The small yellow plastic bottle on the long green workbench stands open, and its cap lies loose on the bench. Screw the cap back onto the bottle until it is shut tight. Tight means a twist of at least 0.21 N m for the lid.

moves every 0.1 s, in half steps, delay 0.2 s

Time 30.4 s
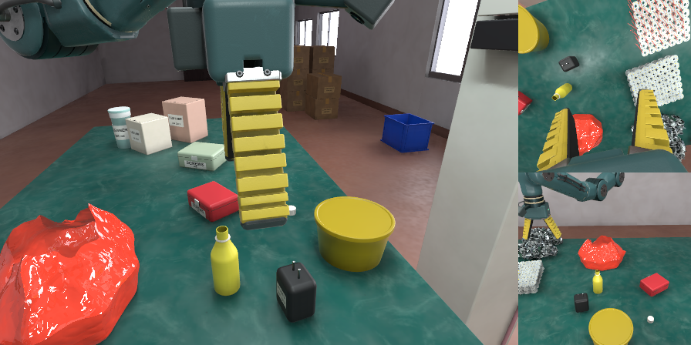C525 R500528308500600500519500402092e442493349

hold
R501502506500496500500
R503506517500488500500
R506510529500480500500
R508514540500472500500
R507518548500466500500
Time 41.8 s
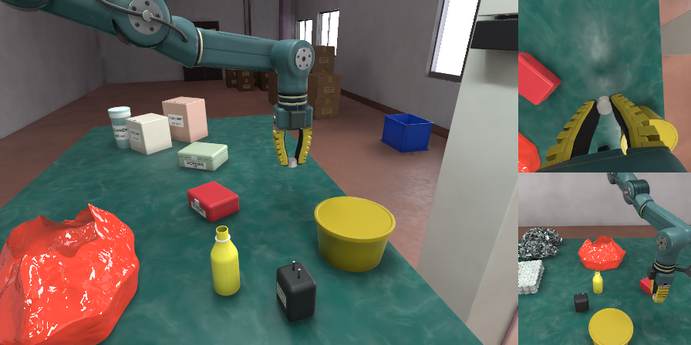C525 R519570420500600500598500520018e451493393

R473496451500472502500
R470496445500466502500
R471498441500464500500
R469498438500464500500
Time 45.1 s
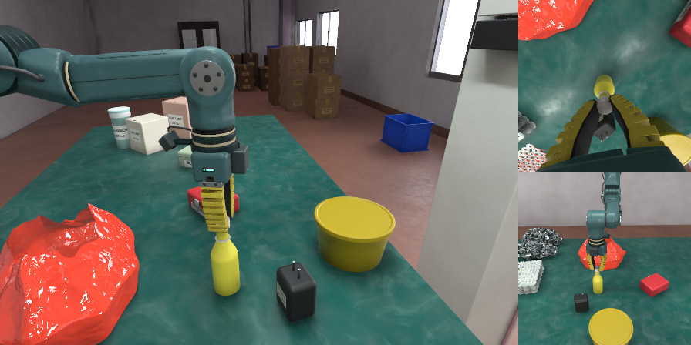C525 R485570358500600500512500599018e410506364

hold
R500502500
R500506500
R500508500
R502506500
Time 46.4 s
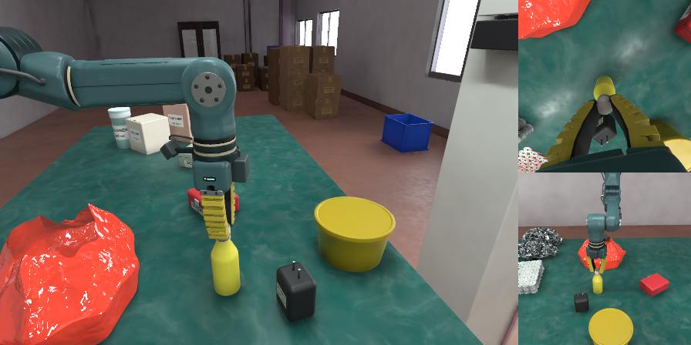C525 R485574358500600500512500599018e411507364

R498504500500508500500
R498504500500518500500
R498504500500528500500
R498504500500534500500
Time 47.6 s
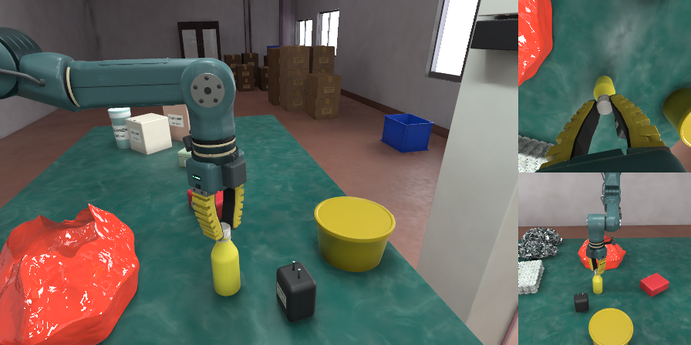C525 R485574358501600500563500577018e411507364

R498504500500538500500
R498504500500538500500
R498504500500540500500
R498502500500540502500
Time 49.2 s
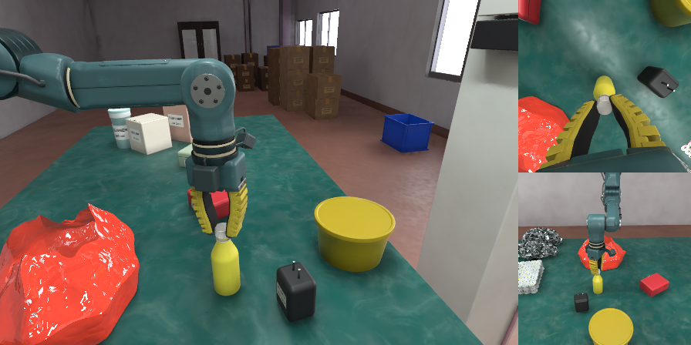C525 R485574357500600500595499470018e411507364

R500504500500538500500
R500504500500540500500
R498504500502540500500
R498504500502538500500
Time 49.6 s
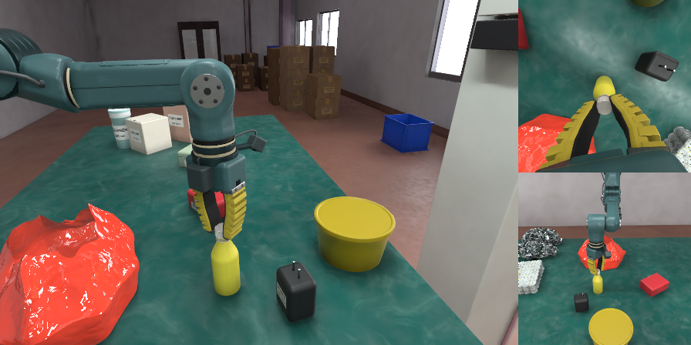C525 R485574357500600500582499443018e411507364

R500504502500538500500
R500504502500540500500
R498504500500540500500
R498504500500538500500
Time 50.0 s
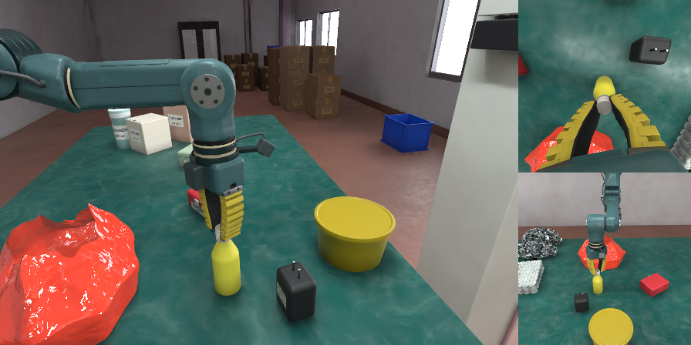C525 R485574358500600500562500422018e411507364

R496504499500538500500
R496504499502538500500
R498504500502540502500
R498504500500538502500
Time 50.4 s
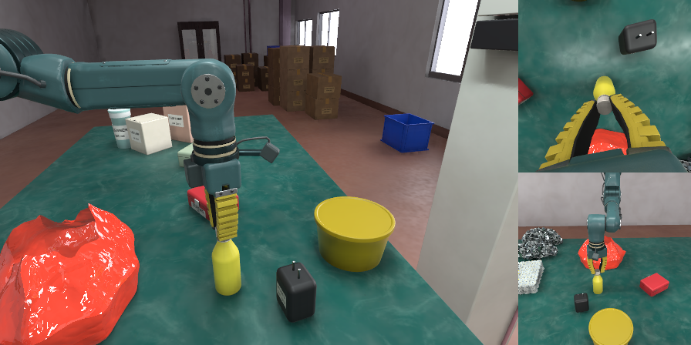C525 R485574358501600500537499407018e411507364

R498504502500530500500
R496504499500522500500
R496504499500512500500
hold
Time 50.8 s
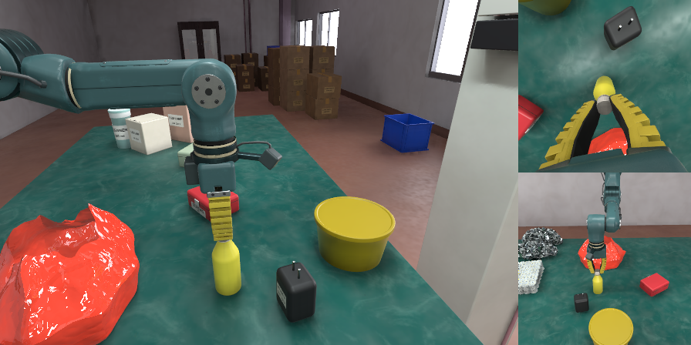C525 R485574358500600500511500401018e411507364

hold
R498504500
R498504500500502502500
R498504500500508502500
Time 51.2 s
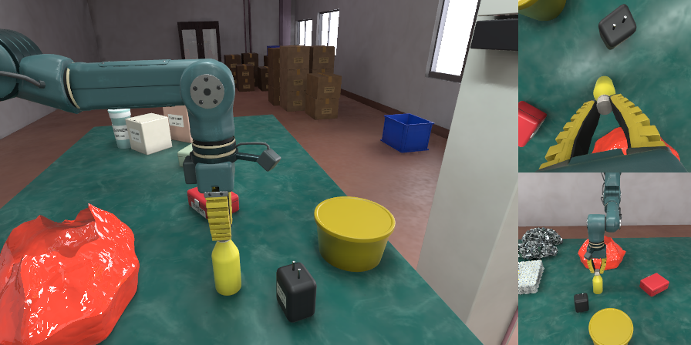C525 R485574358501600500505500400018e410507364

R498504500500516500500
R498504500500526500500
R498504500500534500500
R498504500500536500500
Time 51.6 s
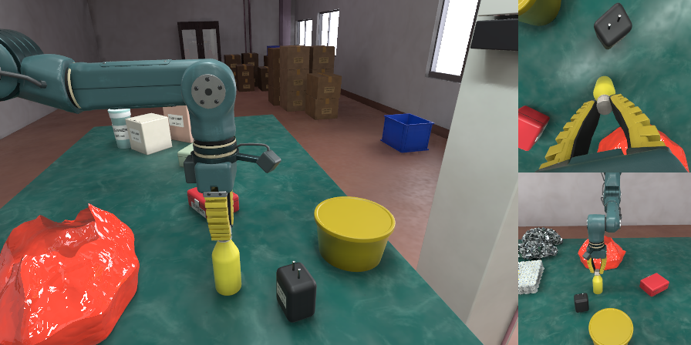C525 R485574358500600500496500400018e411507364

R496504497500536500500
R496504497502538500500
R498504500500538500500
R498504500500538502500
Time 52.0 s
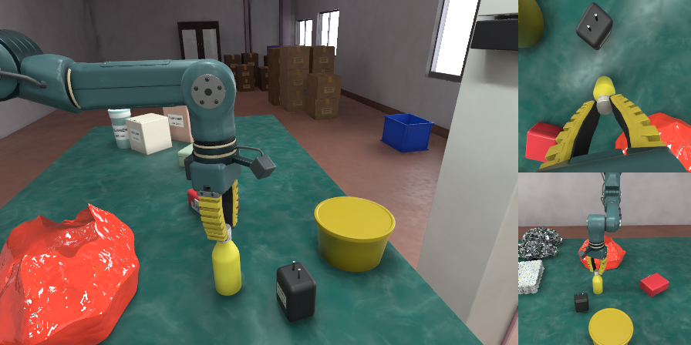C525 R485574357500600500469500405018e411507364

R496504499500538502500
R496504499500538500500
R496504499500538500500
R498504500500538500500
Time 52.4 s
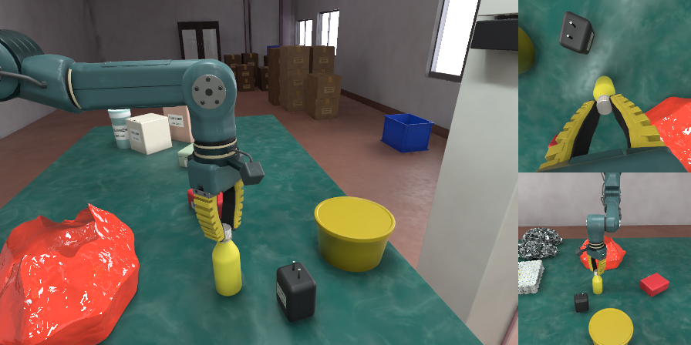C525 R485574357500600500443500418018e411507364

R498506500500538500500
R496506499500536502500
R496504499500536502500
R496504499500538500500
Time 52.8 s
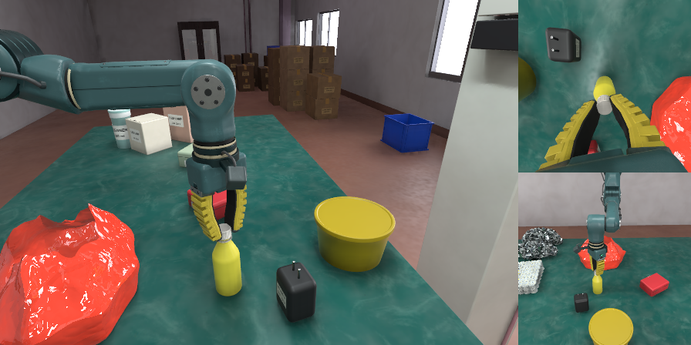C525 R485574357500600500422500437018e411508364

R496504501500538500500
R496504501502538500500
R496504501502538500500
R496506501502538502500
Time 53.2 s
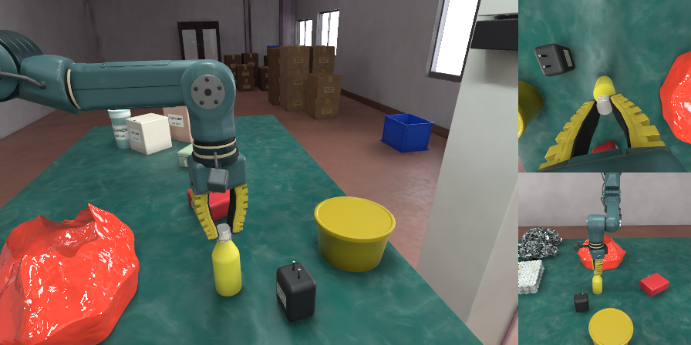C525 R485574357501600500408500461018e411508364

R498506502500538502500
R496506501500538502500
R496506501502536500500
R496506499502536500500
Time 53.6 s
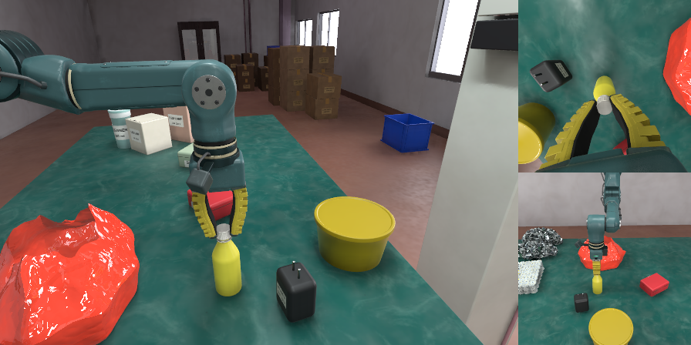C525 R485574357500600500401500490018e411508364

R496506499500538500500
R496506501500538502500
R496506501500538502500
R498506502502538500500
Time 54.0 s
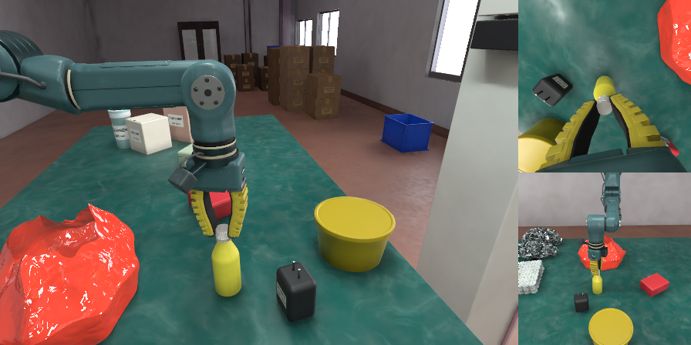C525 R485574357500600500402501518018e411508364

R498506500502538500500
R498506500500538500500
R498506500500538500500
R496506499500538500500
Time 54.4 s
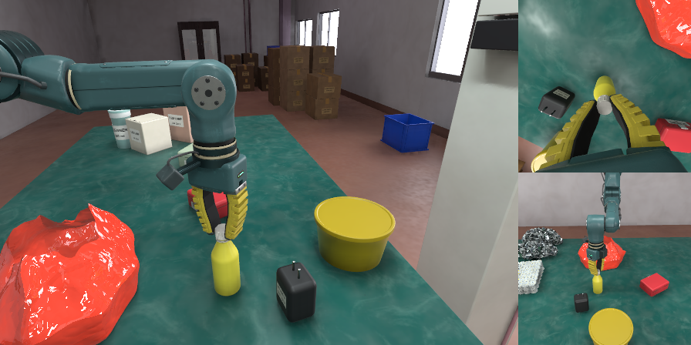C525 R485574357500600501411500545018e411508364

R496506499500538500500
R496506499500538502500
R498508500500538502500
R498508502500538500500
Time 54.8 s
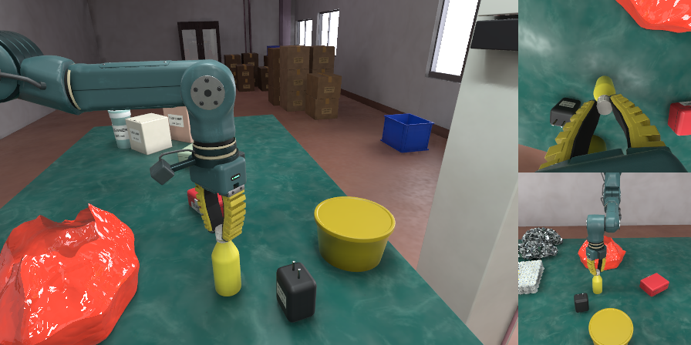C525 R485574357501600500427500568018e411508364

R496508501500538500500e498496500
R496508499500538500500e498496500
R496508499500536500500e500498500
R494508499500530502500
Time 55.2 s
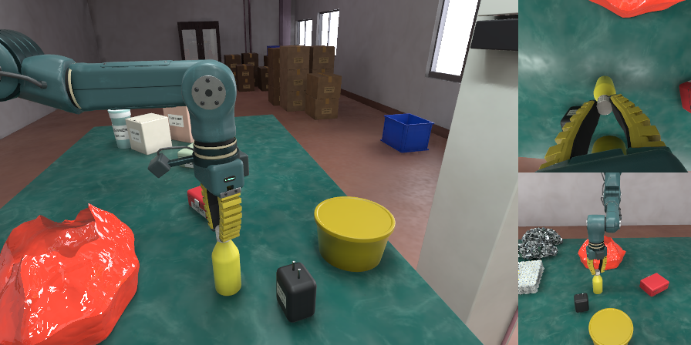C525 R485574357501600500449500586018e411507364

R494510499500522502500
hold
hold
hold
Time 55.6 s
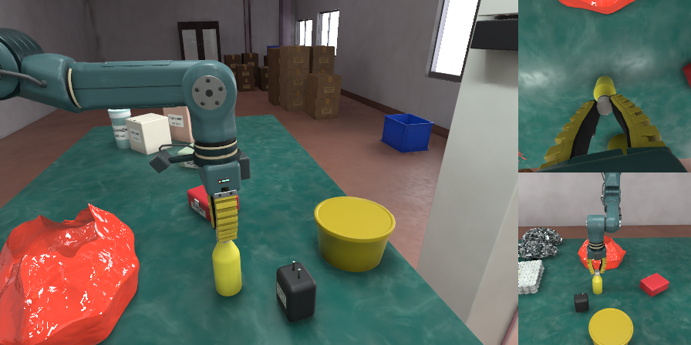C525 R485575357501600500466500594018e411507364

R494508501500502500500
hold
hold
hold
hold
